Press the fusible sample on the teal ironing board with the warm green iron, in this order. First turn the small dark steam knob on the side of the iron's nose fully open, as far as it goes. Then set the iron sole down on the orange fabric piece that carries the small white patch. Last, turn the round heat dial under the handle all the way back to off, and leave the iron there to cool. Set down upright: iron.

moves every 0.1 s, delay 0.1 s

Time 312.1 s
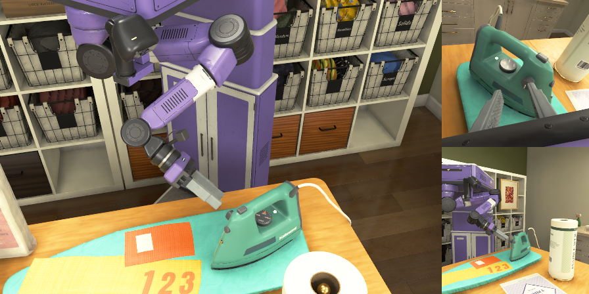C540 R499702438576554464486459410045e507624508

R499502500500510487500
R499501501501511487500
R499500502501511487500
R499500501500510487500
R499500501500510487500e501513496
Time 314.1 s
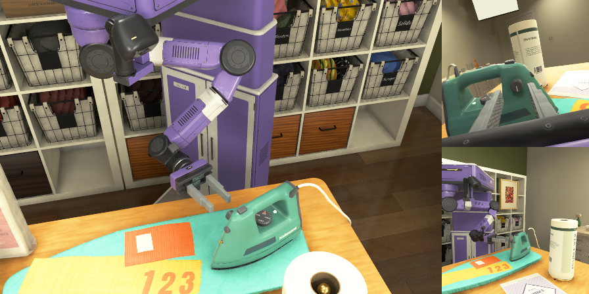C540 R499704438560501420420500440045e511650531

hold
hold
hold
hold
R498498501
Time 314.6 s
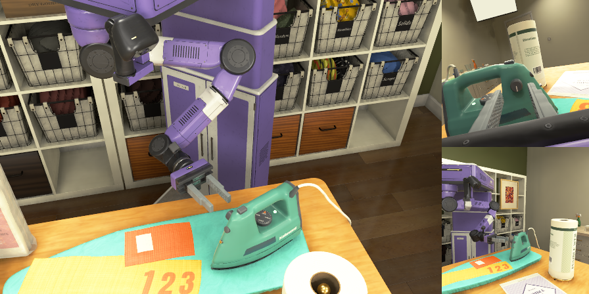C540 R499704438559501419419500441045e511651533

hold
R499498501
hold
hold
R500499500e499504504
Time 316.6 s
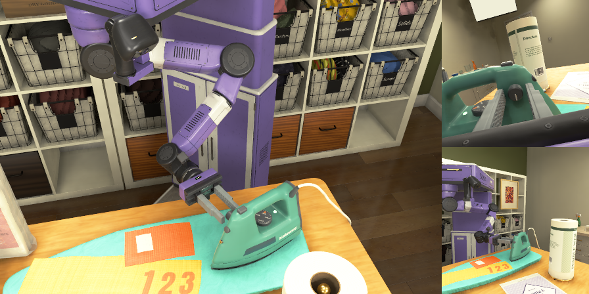C540 R506705429559500419419501441038e510657537

hold
R499499502500500500497
hold
R499499502500500500497
hold
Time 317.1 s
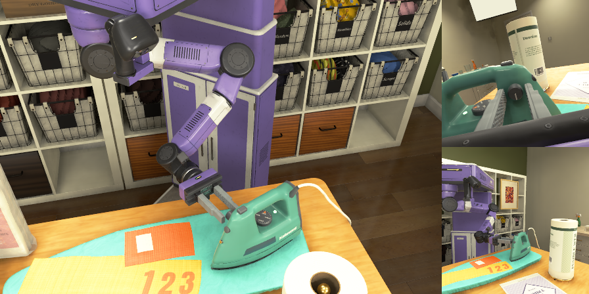C540 R505705429559500419419501441032e510657537

R499499501500500500497
R499498500
R499498500500500500497
hold
R499499501499500500497
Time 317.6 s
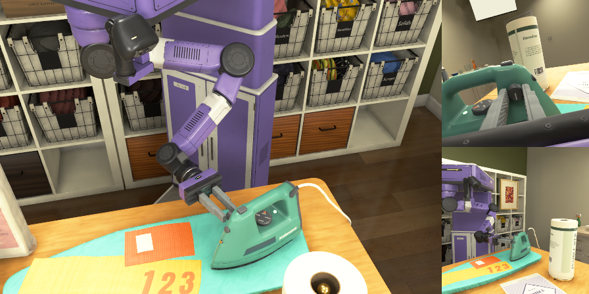C540 R505705429559501419419501441026e510656537

hold
R499499501498500502500
R499498501497500505500
R499498500494500508500
R500498500492500511500
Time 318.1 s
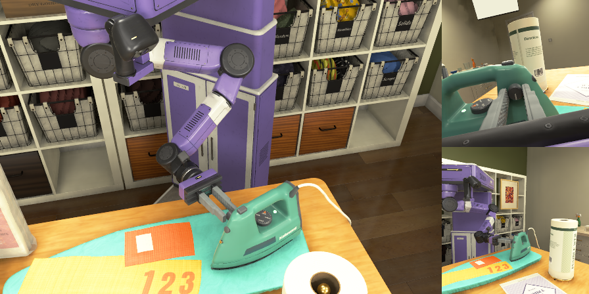C540 R505705429559500419420492441026e510658539

R500498501491500513500
R500498501490500514500
R500499501489500514500
R500499501489499514500
R500499501490499514500
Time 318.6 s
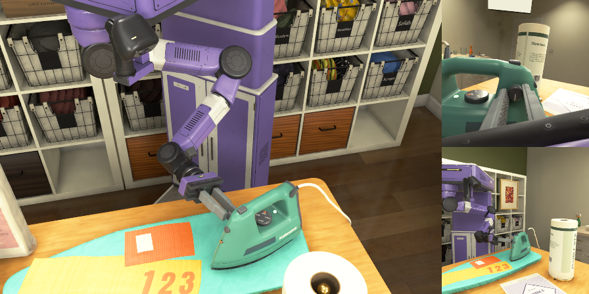C540 R505705429559500419426461446026e508665545

R500499501491500512500
R500499501492500510500
R500499501494500508500
hold
R500499501499499501500
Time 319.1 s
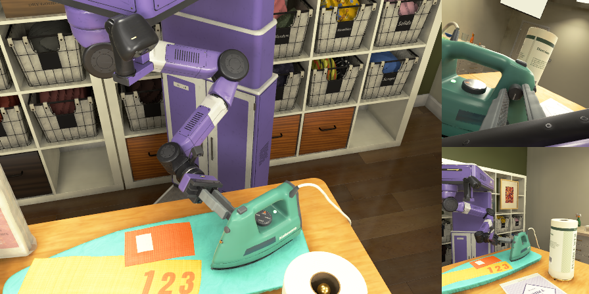C540 R505705429558500419433443452026e506669549

hold
hold
R500499501502500498500
R500499501504500495500
R500499501507500490500
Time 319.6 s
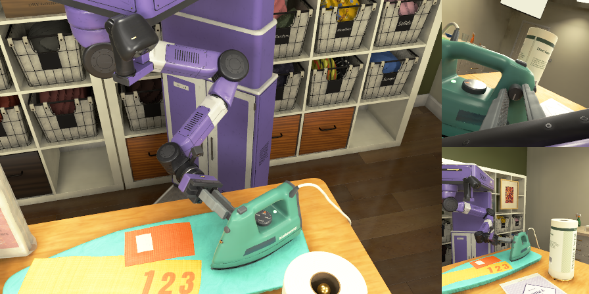C540 R505705429559500419432446451026e506669549

R500499501511500485500
R501499501513500481500
R501499501515499479500
R500499501516499479500
R500499500516500479500
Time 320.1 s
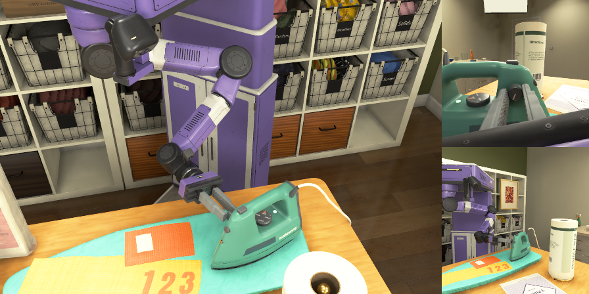C540 R505705429559500419420486442026e510660540

R500498501516500478500e502491491
R500498501516500478500e501496498
R500498501516500478500e499501500
R500498501515500479500e500498498
R500498501514500481500e499502502
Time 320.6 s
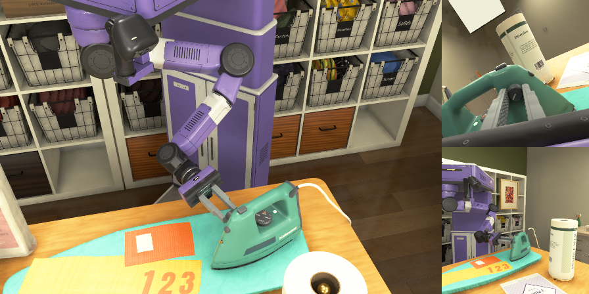C540 R505705429559501419423532444026e510657538

R500498501512500483500e500500502
R500498501508500488500
R500498501505499493500
R500498501502499497500
hold
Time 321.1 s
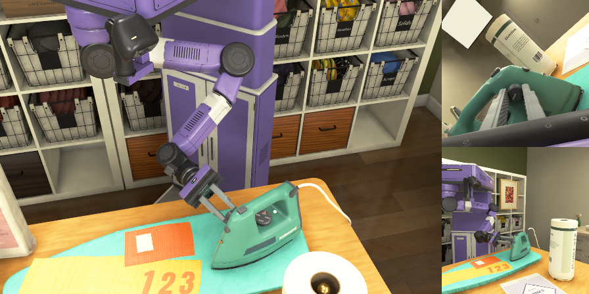C540 R505705429559501420434557452026e510656537

hold
R500498501502500497500e499502501
R499498501504500493500e499505504
R499498501508500488500e500502503
R500498501512500483500e500501503
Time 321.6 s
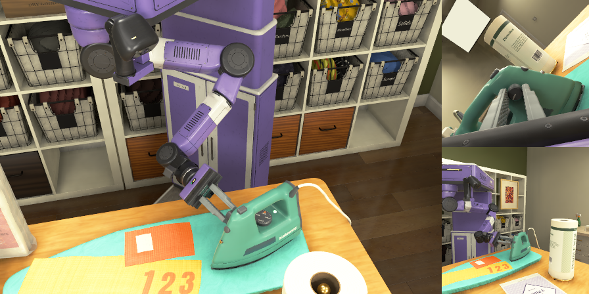C540 R505705429559501419440567457026e510657538

R500498501515500480500e500499501
R500499501516500478500e500499499
R500499501516500477500e500499497
R500499500517500477500e500499498
R500499500517500477500e500498497
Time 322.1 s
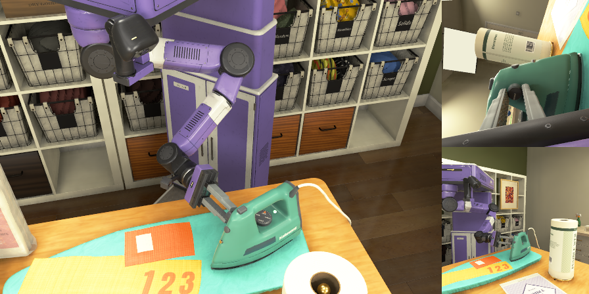C540 R505705429560501420471593479026e510656537

R499499500516500478500
R499499500515500479500
R499499500514500481500
R499499500511500486500
R499499500507500491500
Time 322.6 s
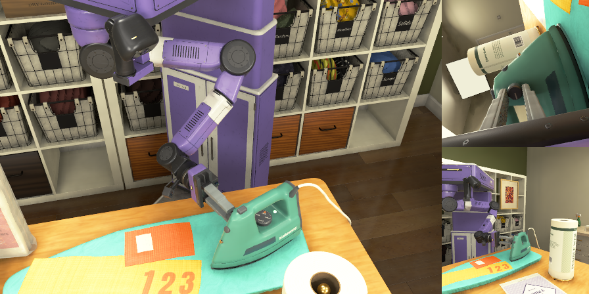C540 R506705429560501420510599508026e511650530

hold
hold
R499499500500500500514
hold
hold
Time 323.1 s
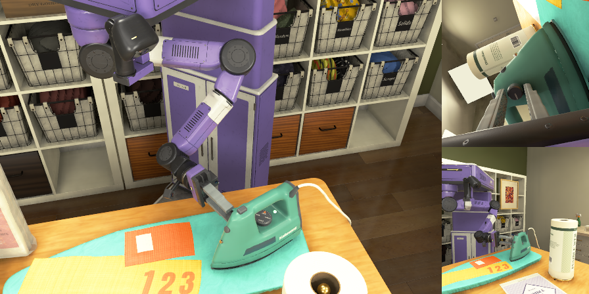C540 R505705429560501420514598511040e511649529

hold
hold
R499498502
R498498503
R496499505
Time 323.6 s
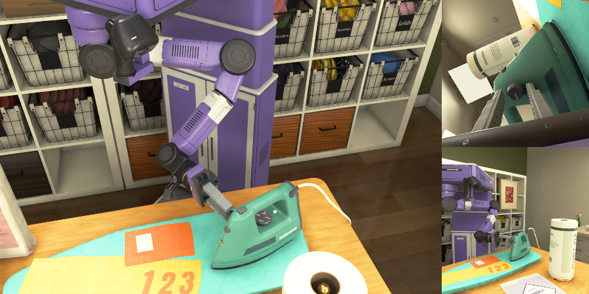C540 R505705429560501420513598511040e511649529

R495499506499500502500e499506507
R495499506496500505500
R495498506494500508500
R494498506492500511500
R495498506490500513500
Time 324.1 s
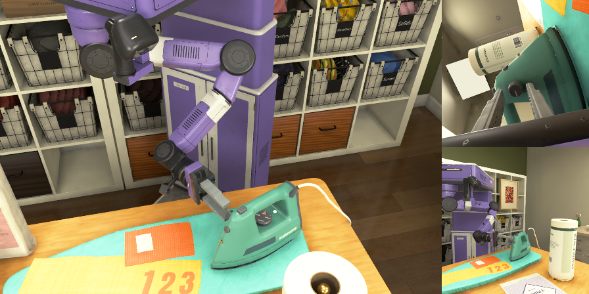C540 R503705432560501420501600503040e511653534

R496499505489500514500
R497499504489500514500
R498499502493500508500
R499499501498500502500
hold
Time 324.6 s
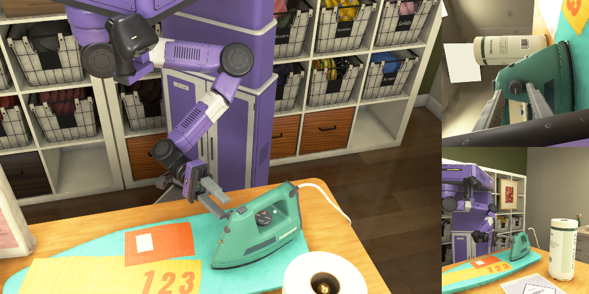C540 R502705434560501420483598488040e510658540

hold
R499498501500500501500
R499498501500500502500
R500499501499500503500
R500499500499500505500
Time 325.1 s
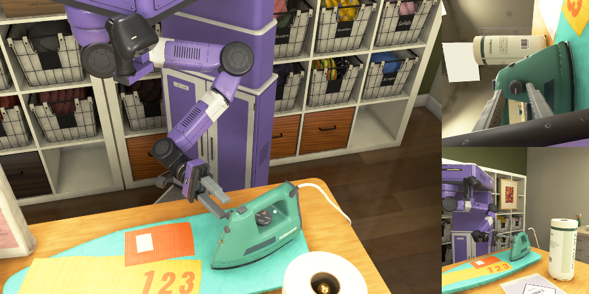C540 R502705434560502420481597488040e510657540

R499499500499500507500
R499499500499500508500
R499499500499499510500
R499498500498499512500
R499499501498499514500
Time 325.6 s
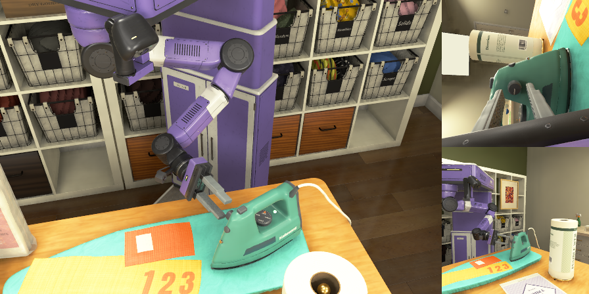C540 R502705434560511420464592485040e510655543

R500499502498499515500
R499499502498498516500
R499499501498497516500e498500511
R500498501498497516500
R499498501498496516500
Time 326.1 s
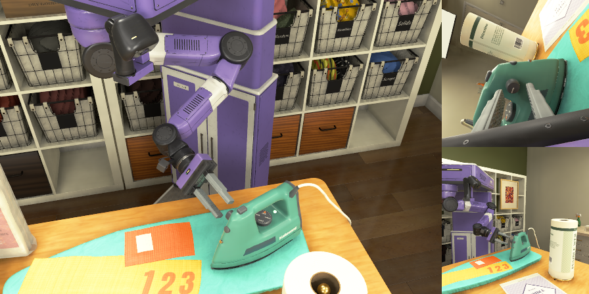C540 R502705434558524422441578480040e509654548

R499497502498496516500
R499496502498496516500
R499494502498495516500
R499494502498494516500
R499494502498494516500
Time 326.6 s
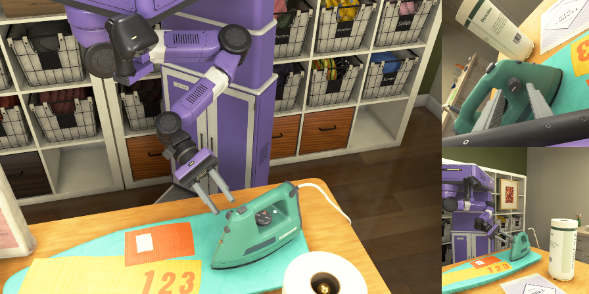C540 R502703435555540426421553470040e509650553

R500493502498494516500
R501492502499493515500
R501492502499493515500
R501491503499493515500
R502491504499492515500
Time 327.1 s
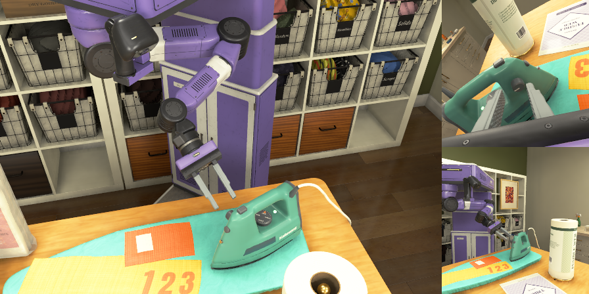C540 R503700435550552431414529459040e509646554

R502491503499491515500
R502491502499491514500
R502491503499491514500
R503490503500491514500e500494503
R504489502500490514500e500493499
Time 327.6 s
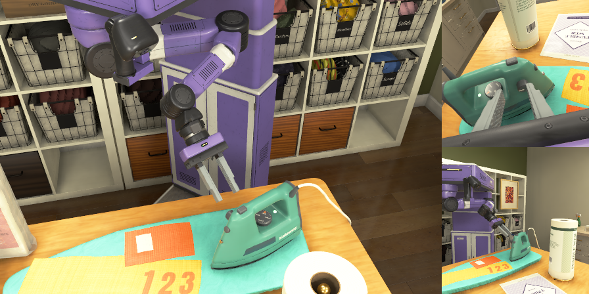C540 R504696437545565438417504444040e508640556

R506489502500490513500
R506489502500490513500
R506488502500489513503
R505490502501489513500
R505489502501488512504
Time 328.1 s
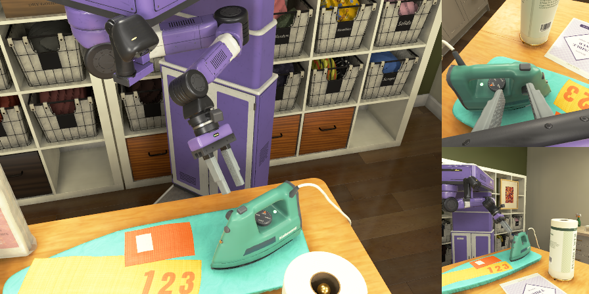C540 R508690438538577448434483427040e508635554

R506488502501488512500
R507489501501488512503
R508490500501488511500
R508491500502488511503
R508492500502487511500
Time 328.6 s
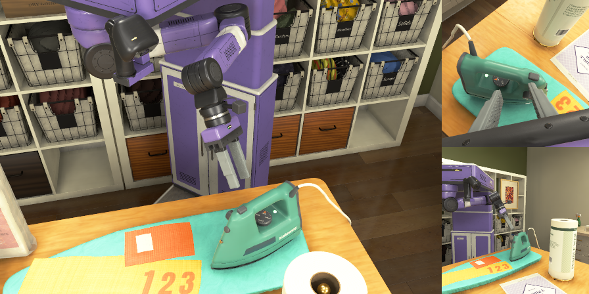C540 R512685438530585458458472414050e509632550

R509492500502487510503
R509493499502487510500
R510493499503486510503
R510494499503486509500e501491484
R509496499503486509503e501493485
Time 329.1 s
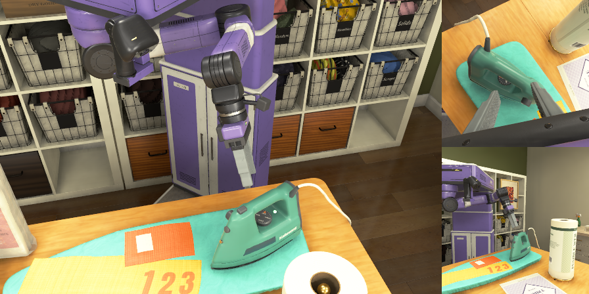C540 R518682437522592469488471405056e510629543

R509498498503486509500e501496483
R509499497504486508503e501497482
R508499497504486507500e500495481
R507501498504485507500
R507502498504485507500
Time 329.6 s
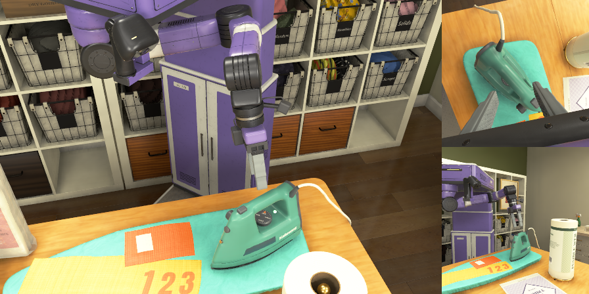C540 R523682436514597481519478404062e510627533

R506503497505486507503
R504504498505486507500
R502505498505486506500
R501505499505487504500
R501505500504489503500
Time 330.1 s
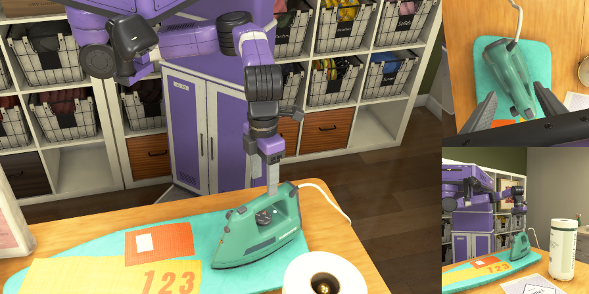C540 R526685435506599491544490411065e510627525

R500504500503491503500e499499489
R499503500503492503500e499499489
R500502500503493502500
R500502500502495501500
R500500500501497501500
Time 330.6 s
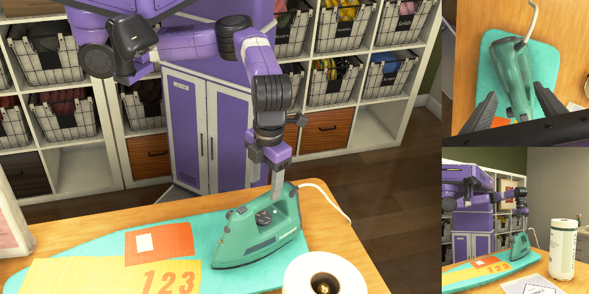C540 R526688434501600499558498419065e509628518

R499499501
R499499501500499500500
hold
hold
R499500501
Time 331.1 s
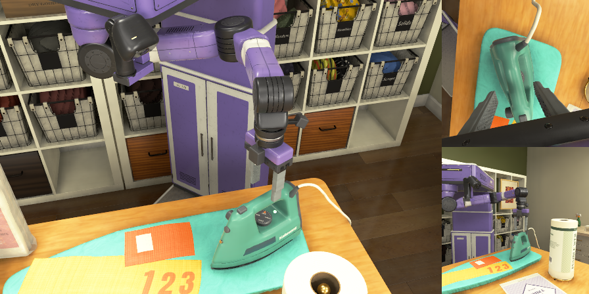C540 R526688434501600499560499420065e509628518

R499502501
R499505501
R499508500500500500497
R499510500
R499511501e501505500
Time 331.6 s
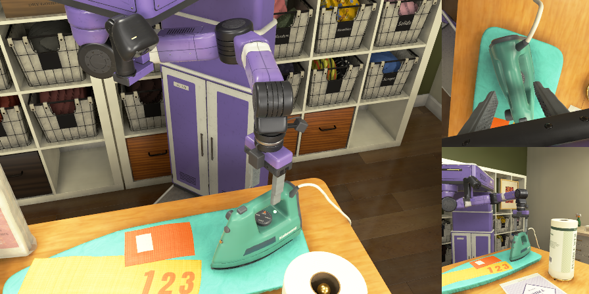C540 R526691434500600499560499420065e510630518

R499511501e501505500
R498512501500500500497e501506499
R498512501e501507499
R500512501e501507500
R501513501e501508500
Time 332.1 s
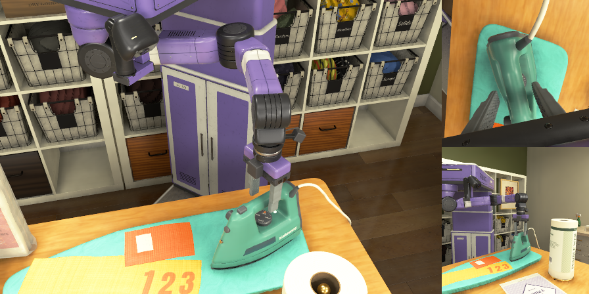C540 R526699434500600499560499420059e510634518

R500513501e501508499
R500511501e500505501
R501508501500500500497e500504500
R500505501
R499502501
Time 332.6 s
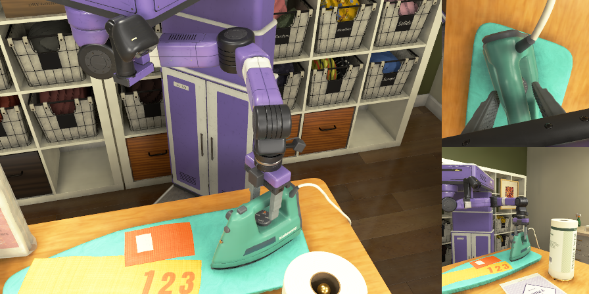C540 R526705434500600499560500420056e510637518

hold
R499499501
R499499501500500500460
R499499501500500500460
R499499501500500500465
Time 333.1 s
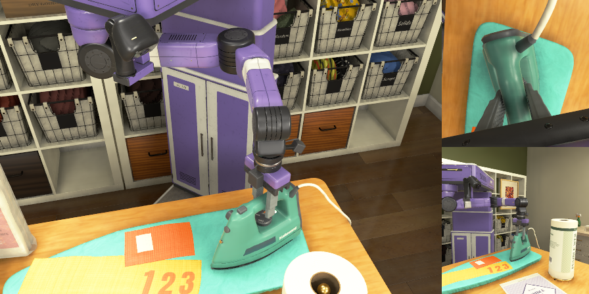C540 R526706434500600499560500420033e510637518

R499499501
hold
hold
hold
hold
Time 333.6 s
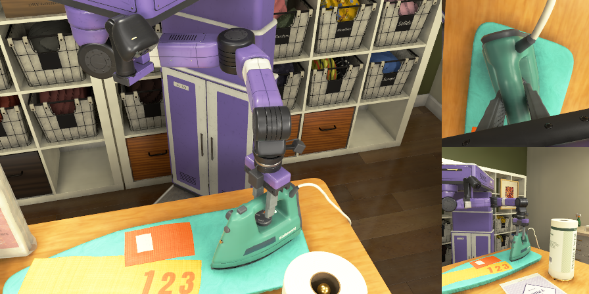C540 R526706434500600500560500420033e510637518

R499497501
R499496500
R498492500
R498488500
R499483500
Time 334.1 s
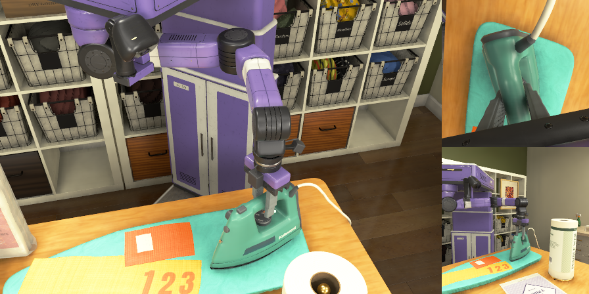C540 R526705434500600500560500420033e510637518

R499480500
R499475500
R499476500
R499482500
R499487501
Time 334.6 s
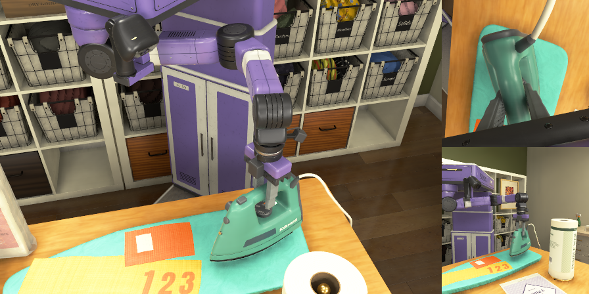C540 R526696434500600500560500420033e510633517

R499489501
R499490501
R499492501499500500500e500497500
Re500498500
Re500498500
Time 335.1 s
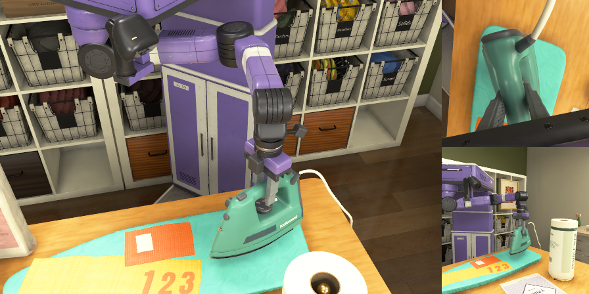C540 R526694434500600500560500420033e510632518

hold
hold
hold
hold
hold
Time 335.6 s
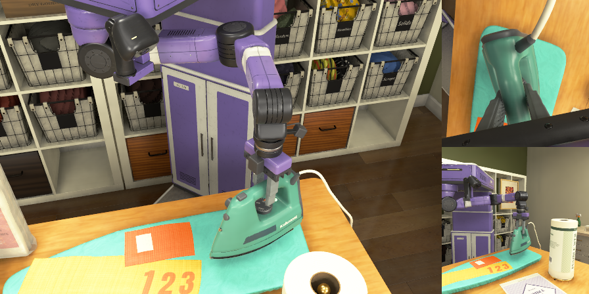C540 R526694434500600500560500420033e510632518

hold
R497494501499501500500
R495493500
R493493500500502500500
R490493500500502500500
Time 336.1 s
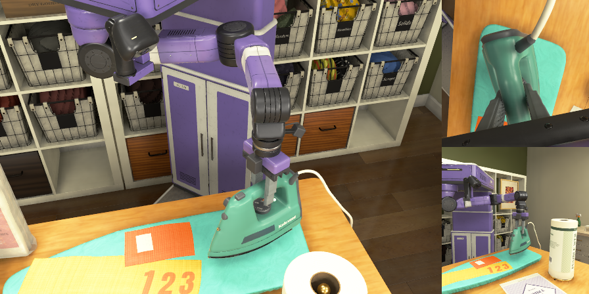C540 R524694434500600499558500419033e510631518

R487493500499503500500e500497501
R484493500499503500500e500497502
R482494501500504500500e499495501
R479494500500505500500e499495500
R477493499500505500500e499496499
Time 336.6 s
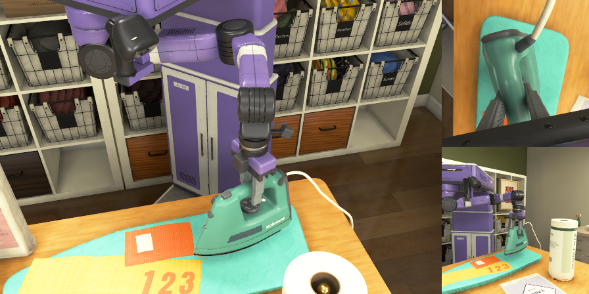C540 R517694434500600499553499415033e510630519

R474491499499505500500e500498500
R473492501499506500500e500498500
R472493501500506501500e499495498
R471494501500506501500e499497497
R471494500499506500500e499498496
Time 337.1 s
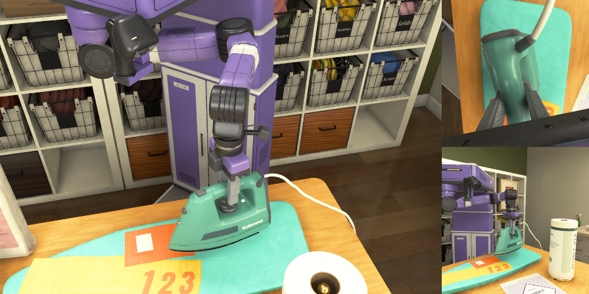C540 R501693433500600499543500410033e510629518

R473494500499506500500e499497496
R472494499500506500500e498497491
R471494499500507500500e498497491
R470496499500507501500e498498491
R471498500499506501500e498499491
